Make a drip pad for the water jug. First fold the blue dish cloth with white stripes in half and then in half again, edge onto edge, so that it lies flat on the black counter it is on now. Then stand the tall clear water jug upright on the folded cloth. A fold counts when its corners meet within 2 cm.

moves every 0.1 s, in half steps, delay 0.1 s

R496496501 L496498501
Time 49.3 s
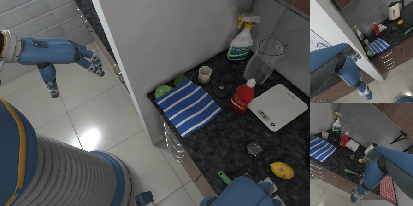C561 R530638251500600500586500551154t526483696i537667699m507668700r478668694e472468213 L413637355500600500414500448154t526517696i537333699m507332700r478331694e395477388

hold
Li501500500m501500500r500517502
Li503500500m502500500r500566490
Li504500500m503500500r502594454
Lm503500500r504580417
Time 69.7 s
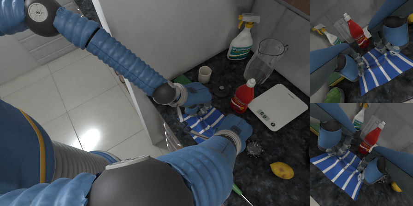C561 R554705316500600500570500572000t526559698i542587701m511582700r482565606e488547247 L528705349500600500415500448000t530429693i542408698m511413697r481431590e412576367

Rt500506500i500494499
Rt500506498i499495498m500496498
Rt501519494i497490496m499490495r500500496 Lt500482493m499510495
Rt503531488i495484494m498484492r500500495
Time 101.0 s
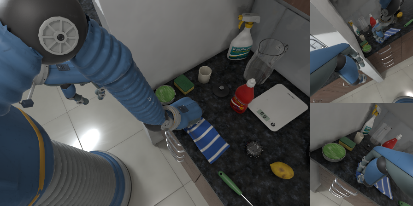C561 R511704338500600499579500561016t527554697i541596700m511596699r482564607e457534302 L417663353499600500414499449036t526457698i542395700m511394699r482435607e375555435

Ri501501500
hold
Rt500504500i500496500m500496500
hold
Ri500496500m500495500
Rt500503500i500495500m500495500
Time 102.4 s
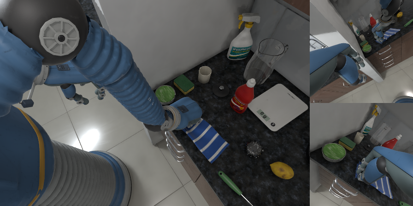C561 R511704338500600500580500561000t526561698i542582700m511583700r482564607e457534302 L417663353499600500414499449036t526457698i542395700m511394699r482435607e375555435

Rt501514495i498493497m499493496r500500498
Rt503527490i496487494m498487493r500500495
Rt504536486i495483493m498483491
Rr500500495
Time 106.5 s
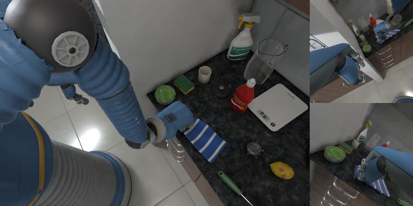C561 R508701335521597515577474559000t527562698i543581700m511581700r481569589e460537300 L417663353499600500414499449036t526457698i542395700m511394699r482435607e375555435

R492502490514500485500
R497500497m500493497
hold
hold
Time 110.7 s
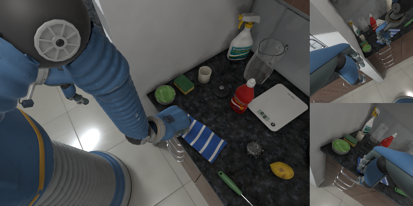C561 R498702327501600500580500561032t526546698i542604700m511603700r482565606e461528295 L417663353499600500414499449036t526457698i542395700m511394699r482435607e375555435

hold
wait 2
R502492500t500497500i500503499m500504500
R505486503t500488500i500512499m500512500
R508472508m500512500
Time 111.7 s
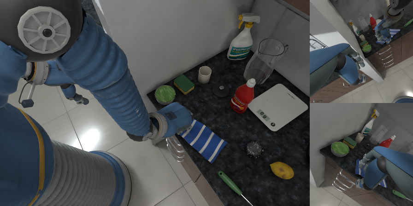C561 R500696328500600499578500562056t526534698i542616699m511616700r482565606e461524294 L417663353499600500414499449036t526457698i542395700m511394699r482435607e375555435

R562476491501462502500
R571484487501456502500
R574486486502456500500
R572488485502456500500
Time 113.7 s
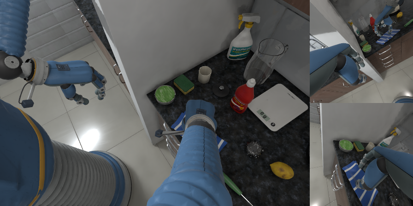C561 R521693326500600497524503597056t526534698i542616699m511616700r482565606e490541230 L417663353499600500414499449036t526457698i542395700m511394699r482435607e375555435

R506496491506458500500e494640408
R504496493506456501500e490626442
R503496497506454501500e488608472
R501498496504454501500
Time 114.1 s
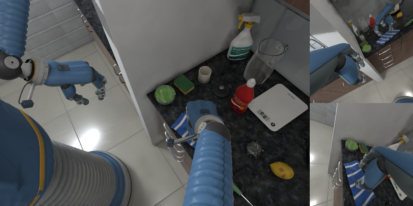C561 R523692324501600497502503600056t526534698i542616699m511616700r482565606e490560214 L418663352499600500414499449036t526457698i542395700m511394699r482435607e375555435

R502500499504454501500
R500500498502454500500
R500502500502454500500
R500500500500454500500
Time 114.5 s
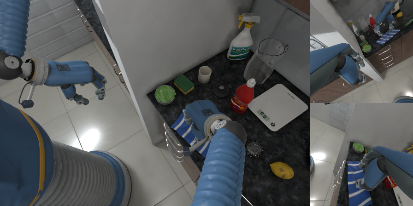C561 R524693324500600499476501597056t526534698i542616699m511616700r482565606e488572213 L418663353499600500414499449036t526457698i542395700m511394699r482435607e375555435

R502500500500454500500
R500498500500454500500
R500498500500454500500
R500500498498454500500
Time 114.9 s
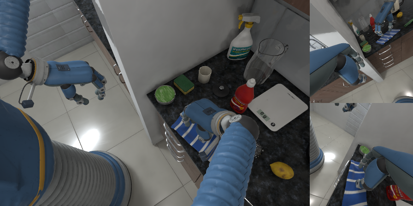C561 R525693324500600500451500587056t526534698i542616699m511616700r482565606e488577220 L417663353499600500414499449036t526457698i542395700m511394699r482435607e375555435

R502500500498454500500
R502500499496454499500
R502500499496454499500
R500498498497454497500
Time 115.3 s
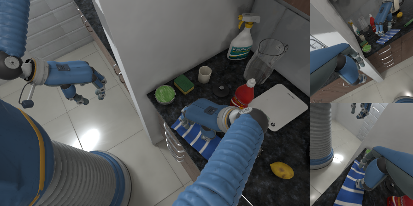C561 R526694323500600501430499572056t526534698i542616699m511616700r482565606e487581231 L417663353499600500414499449036t526457698i542395700m511394699r482435607e375555435

R498498500497458497500
R496496501497472497500
hold
R496494501
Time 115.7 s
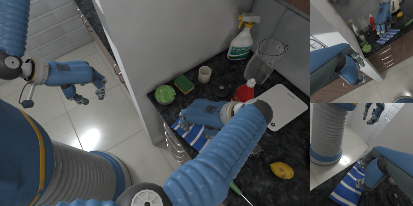C561 R526694323500600501417499556056t526534698i542616699m511616700r482565606e485583244 L418663353499600500414499449036t526457698i542395700m511394699r482435607e375555435

hold
hold
hold
hold
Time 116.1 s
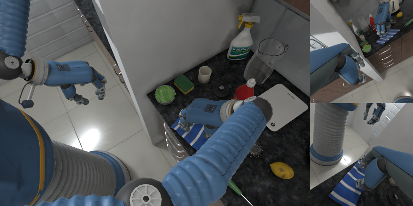C561 R526694323501600500416501555056t526534698i542616699m511616700r482565606e485583246 L417663353499600500414499449036t526457698i542395700m511394699r482435607e375555435

hold
R492494500
hold
hold
hold
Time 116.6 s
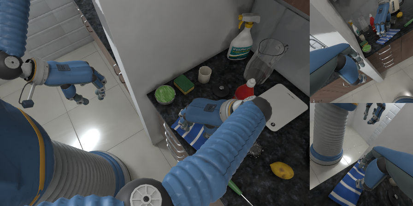C561 R526694323501600500416501555056t526534698i542616699m511616700r482565606e485583246 L417663353499600500414499449036t526457698i542395700m511394699r482435607e375555435

R499514496499510504500
R504532493500520508500
R504544491500522508500
R504544493500520506500
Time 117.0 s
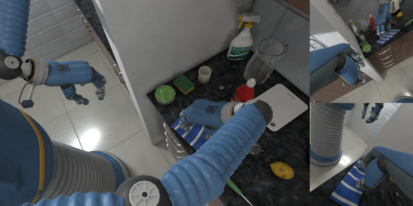C561 R527697323498600500420498560056t526534698i542616699m511616700r482565606e484585247 L417663353499600500414499449036t526457698i542395700m511394699r482435607e375555435

R497534495500512502500
R495524497
R490514498
hold
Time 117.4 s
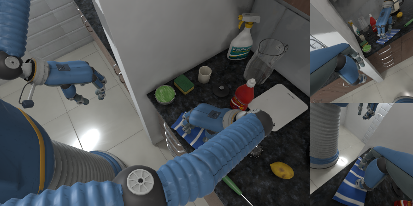C561 R528703322495600500424496565056t526534698i542616699m511616700r482565606e480592253 L418663353499600500414499449036t526457698i542395700m511394699r482435607e375555435

hold
hold
hold
hold
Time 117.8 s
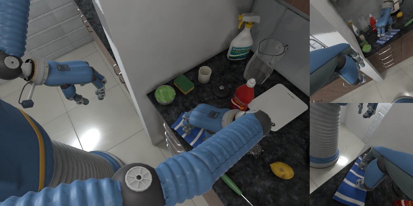C561 R528704322496600500424497565056t527534698i542616699m511616700r482565606e480592254 L417663353499600500414499449036t526457698i542395700m511394699r482435607e375555435

hold
R489496495
hold
R489498495
R486498497
R486500497t499498501
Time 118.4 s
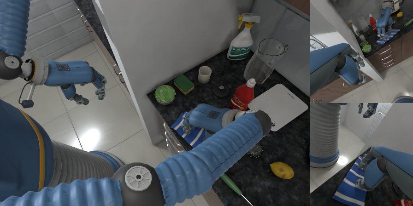C561 R528704322496600499424497565056t527534698i542616699m511616700r482565606e479592254 L417663353499600500414499449036t526457698i542395700m511394699r482435607e375555435

hold
hold
hold
Rt498498500
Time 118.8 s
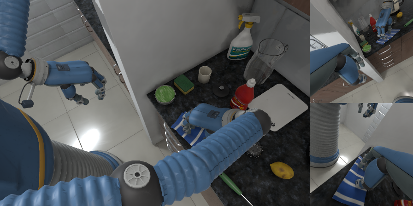C561 R528704323496600499424498565056t528534698i542616699m511616700r482565606e479592255 L417663353499600500414499449036t526457698i542395700m511394699r482435607e375555435

R487500493503500497500
R485498492504500493500t497498500
hold
hold
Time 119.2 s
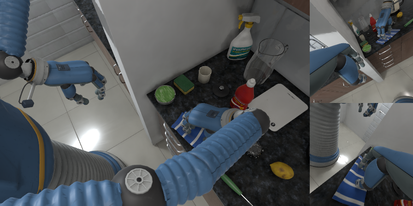C561 R528704323499600499424500565056t527534698i542616699m511616700r482565606e481591251 L417663353499600500414499449036t526457698i542395700m511394699r482435607e375555435

hold
R493496496502500500500i500500501
Rm500501500
Rt500499500
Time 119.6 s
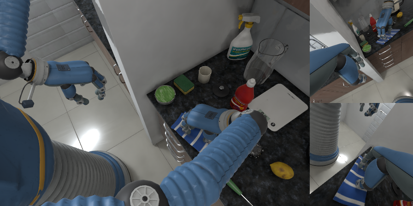C561 R528704322500600500424500565057t525533698i542616699m511616700r482565606e483589246 L418663353499600500414499449036t526457698i542395700m511394699r482435607e375555435

hold
Rt501500500
R494498499
R494500499i499501500
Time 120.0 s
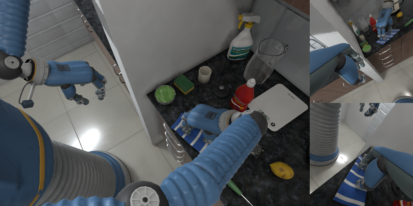C561 R528704322500600501424500565057t525533698i542615700m511616700r482565606e483589245 L418663353499600500414499449036t526457698i542395700m511394699r482435607e375555435

R492502498t501500500
Rt502500500
Ri500501500
hold
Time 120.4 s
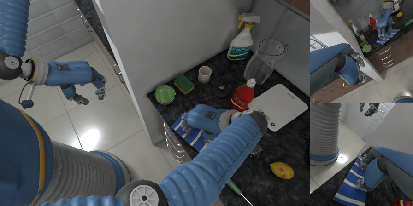C561 R528704322500600500424500565057t526533698i541615700m511616699r482565606e483589246 L417663353499600500414499449036t526457698i542395700m511394699r482435607e375555435

Rt501501500i501502500
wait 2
Rt500505500i500496500m500495500
hold
Rt500505500i500495500m500495500
Rt500505500i500495500m500495500
R495502497t500505500i500495500m500495500
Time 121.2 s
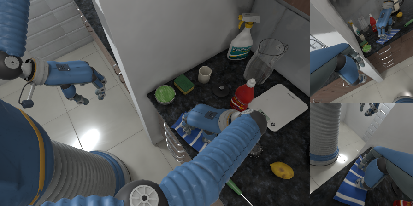C561 R528704322500600500424500565050t526537698i542612700m511612699r482565606e483589246 L417663353499600500414499449036t526457698i542395700m511394699r482435607e375555435

Rt500505500i500495500m500495500
Rt500505500i500495500m500495500
Rt500505500i500495500m500495500
Rt500505500i500495500m500495500
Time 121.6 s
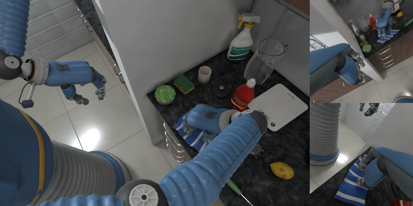C561 R528704322500600500424500565039t526541698i542606700m511606700r482565606e483589246 L417663353499600500414499449036t526457698i542395700m511394699r482435607e375555435

Rt500506500i500495500m500495500
R493500496t500506500i500495500m500495500
Rt500506500i500495500m500495500
Rt500506500i500495500m500495500
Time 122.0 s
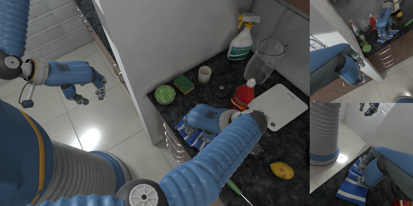C561 R528704323500600500424500565028t526546698i542600700m511600700r482565606e483589246 L417663353499600500414499449036t526457698i542395700m511394699r482435607e375555435

R493502496t500506500i500495500m500495500
Rt500506500i500495500m500495500
Rt500506500i500495500m500495500
Rt500507500i500495500m500495500
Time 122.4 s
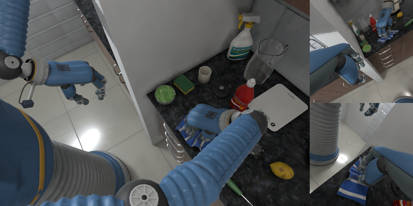C561 R528704322500600500424500565015t526553699i542594700m511593700r482565606e483589246 L417663353499600500414499449036t526457698i542395700m511394699r482435607e375555435

Rt501507500i500495500m500495500
Rt501507499i500495500m500494500
Rt501507499i500495500m500494500
R491502496t500502499i500494500m500493499
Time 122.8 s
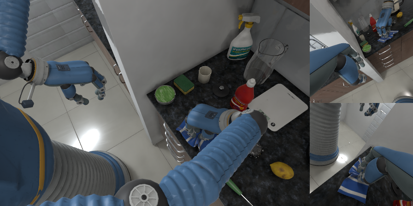C561 R528704323500600500424500565004t526559699i542588700m511588700r482565606e483589246 L417663353499600500414499449036t526457698i542395700m511394699r482435607e375555435

Rt500502499i500494500m500498499
Rt500505498i500498499m499497498
R493502494t501518495i498494497m499492496r500500498
Rt503529491i497490495m498486494r500500495
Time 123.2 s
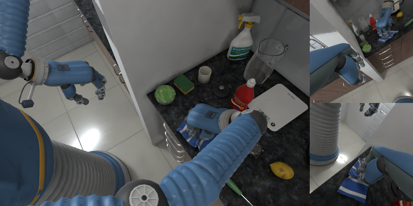C561 R528704323500600501424500565002t526557699i542583700m511586700r482565606e483589246 L417663353499600500414499449036t526457698i542395700m511394699r482435607e375555435

Rt504537486i496486494m498482491
Rt504534487r500500495
Rr500500495
hold
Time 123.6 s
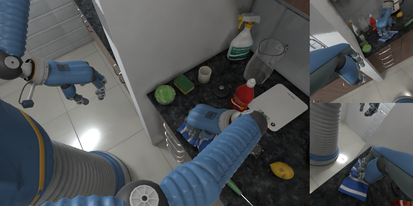C561 R528705322500600501424500565000t526563698i541583699m510583699r482565601e483589246 L417663353499600500414499449036t526457698i542395700m511394699r482435607e375555435

R492494498t503530488i497486494m500486493r500501496
R492492498t503526490i498488495m500488494r500501496
R493488496t502523492i498490496m500489495r500501496
R495480497t502521493m499490495r500501496
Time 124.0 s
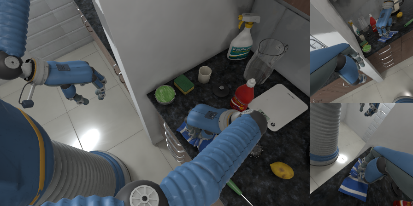C561 R528704322500600500424500565000t527563698i541584700m511583700r482566595e483589246 L418663353499600500414499449036t526457698i542395700m511394699r482435607e375555435

R495468497t501519494i498491497
R494458500m499491496r499502498
R493448502t501518494i498492497r499502498
R494434509
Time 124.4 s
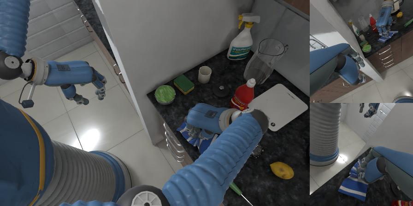C561 R527701322500600500424500565000t527562698i542584700m512584700r482567591e484586243 L418663353499600500414499449036t526457698i542395700m511394699r482435607e375555435

R495422513r500501499
R493412519t501517494
R494410523
R492418533
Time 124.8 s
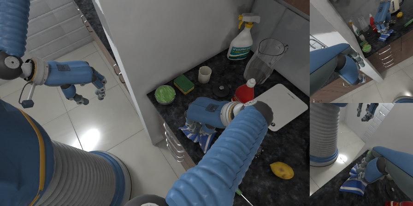C561 R527691324501600500424500565000t527562698i542584700m512584700r481569590e487579239 L417663353499600500414499449036t526457698i542395700m511394699r482435607e375555435

R491430543
R490442555m499492496
R491454560
R491470545t501517495
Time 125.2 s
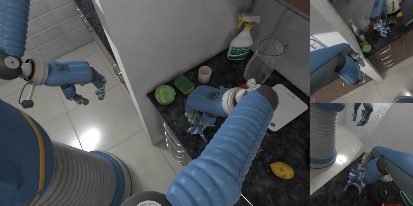C561 R527679330500600501424500565000t527562698i542584700m512584700r481569590e488572241 L417663353499600500414499449036t526457698i542395700m511394699r482435607e375555435

Re487516542
hold
hold
hold
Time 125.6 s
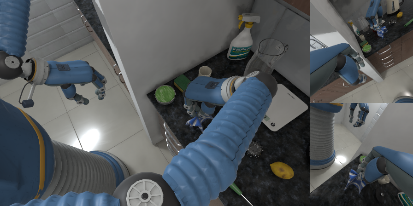C561 R526676336500600500424500565000t527562698i542584700m511584700r481569590e487572246 L417663353499600500414499449036t526457698i542395700m511394699r482435607e375555435

hold
R496496499
hold
hold
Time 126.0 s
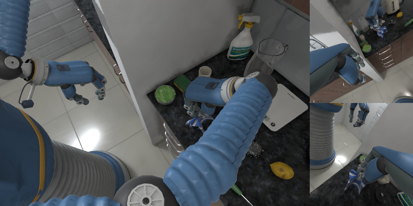C561 R526676336500600500424500565000t527562698i542584700m511584700r481569590e487572245 L417663353499600500414499449036t526457698i542395700m511394699r482435607e375555435

hold
hold
hold
hold
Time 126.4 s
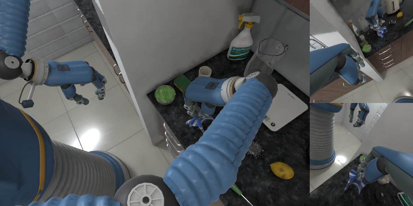C561 R526676336500600500424500565000t527562698i542584700m511584700r481569590e487572245 L417663353499600500414499449036t526457698i542395700m511394699r482435607e375555435

hold
hold
hold
hold
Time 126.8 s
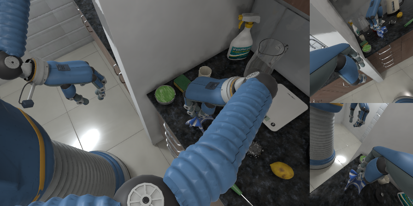C561 R526676336500600500424500565000t527562698i542584700m511584700r481569590e487572245 L417663353499600500414499449036t526457698i542395700m511394699r482435607e375555435

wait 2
R490496516505508503500 L526506480
R484494531510518509500 L553516460
R479496542516526512500 L578522443e559520447
R479496544517528515500 L589524440e557526446
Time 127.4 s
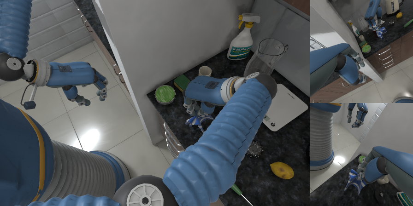C561 R525676338498600503426497568000t527562698i542584700m511584700r481569590e487573245 L420664351499600500414499449036t526457698i542395700m511394699r482435607e378555433

R478496546519528515500 L596520446
R476494548521528516500 L598518456499500498500
R476496548521530516500 L603516466
R476496546519528513500 L601516476
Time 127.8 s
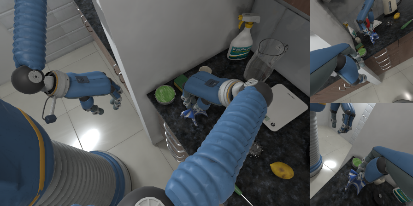C561 R522676346491599512438485577000t527563698i542584700m512584700r481569590e487577241 L436668342497600501414498448036t526457698i542395700m511394699r482435607e388559423

R482496532514522510500 L576508484
L544502490
R492494506
hold
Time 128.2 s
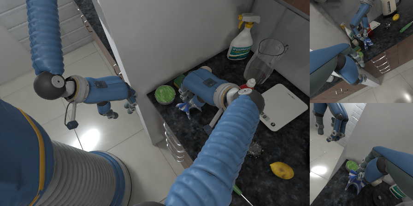C561 R520676352487597521450475583000t527563698i542584700m512584700r481569590e487580237 L449671338497600500414497448036t526457698i542395700m511394699r482435607e392559417

hold
hold
hold
L498498501
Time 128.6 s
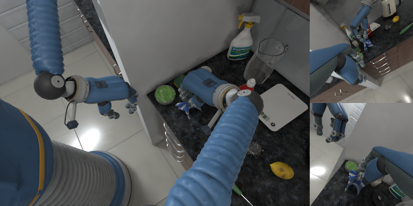C561 R519676352487597522451474583000t527563698i542584700m512584700r481569590e487580236 L450670338499600500414499448036t526457698i542395700m511394699r482435607e392559417

R496498501 L497498503
Le494510507
hold
L496498501
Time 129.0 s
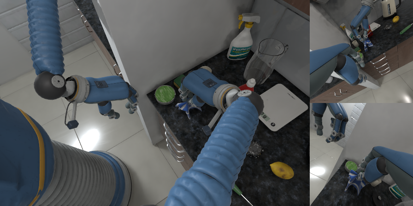C561 R519676353487597522451474583000t527563698i542584700m512584700r481569590e487580236 L450670339499600500414499448036t526457698i542395700m511394699r482435607e392559417

hold
hold
hold
hold
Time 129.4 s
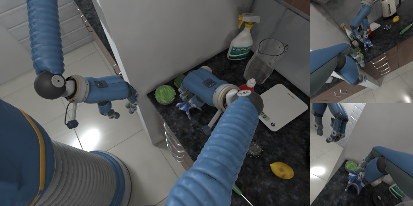C561 R519676353487597522451474583000t527563698i542584700m512584700r481569590e487580236 L450671339499600500414499448036t526457698i542395700m511394699r482435607e392560418

hold
hold
hold
Re495516521 Le497502503
Re495518519 Le497504503
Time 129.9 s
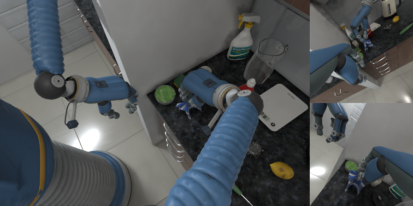C561 R519676353487597522451474583000t527563698i542584700m512584700r481569590e487581236 L450671339499600500414499448036t526457698i542395700m511394699r482435607e391560418

Re498520518 Le497506505
R496494501e498520516 Le497508505
Re500520516 L498494501e497510505
Re500520515 Le497510505
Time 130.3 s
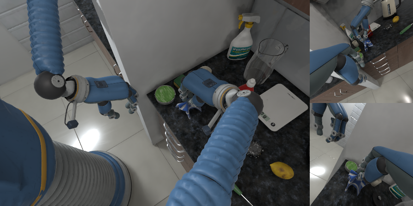C561 R519676353487597522451474583000t527563698i542584700m512584700r481569590e487582235 L450671339499600500414499449036t526457698i542395700m511394699r482435607e391561418

Re500522515 L498494501e497510505
Re501524513 Le497512505
Re501526513 Le494514507
Re501526513 Le494516507
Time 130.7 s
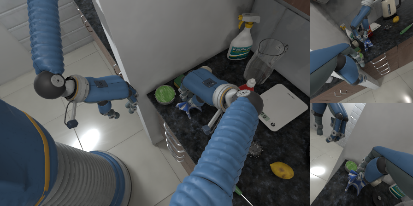C561 R519676353487597522451474583000t527563698i542584700m512584700r481569590e488584233 L450670339499600500414499448036t526457698i542395700m511394699r482435607e391562419

Re501528513 Le494518507
Re501528513 Le494518507
R496494499e501530511 Le494520507
Re501532511 Le494520507
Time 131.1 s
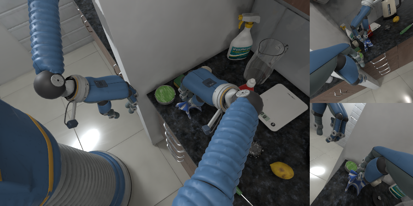C561 R519676353487597522451474583000t527563698i542584700m512584700r481569590e489586231 L450670339499600500414499448036t526457698i542395700m511394699r482435607e390564420

Re501530511 Le492518506
Re503530513 Le492518506
Re503532513 Le492520506
Re501534513 Le490522506
